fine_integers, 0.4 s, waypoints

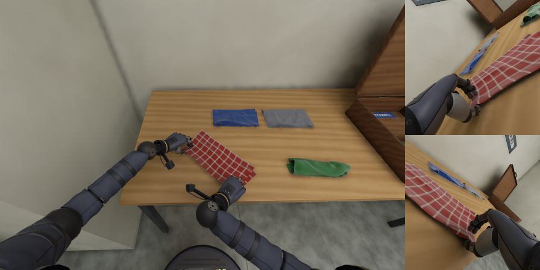R 396 -120 24, 27 -27 -93, 70 -60 37, 22, tips 15 29 125, 23 65 126, 6 65 125, -10 40 66, -22 39 59. L 591 78 24, 26 -26 -93, -66 65 -37, 22, tips 15 -29 124, 24 -65 125, 6 -66 126, -10 -40 66, -21 -39 59. Base. Head 0 50. Camera 127 0 680, 64 0 -77, 0 -100 0
39623,-12012,2373,25238,11534,1882,2152,1524,2852,12452,2324,6482,12569,645,6525,12540,-957,4030,6576,-2157,3931,5929,59099,7845,2447,-11359,27221,-5239,2170,1486,-2851,12427,2410,-6487,12507,637,-6554,12552,-1010,-4006,6622,-2122,-3906,5925,0,0,0,4,8724

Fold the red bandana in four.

38011,-10485,3230,25339,11584,1834,2143,1463,2792,12367,2322,6489,12567,592,6519,12508,-961,3971,6556,-2142,3932,5938,57550,9472,3270,-11397,27284,-5075,2206,1538,-2904,12444,2411,-6466,12541,633,-6555,12477,-987,-4056,6607,-2079,-3884,5944,-11,0,-1,4,8752
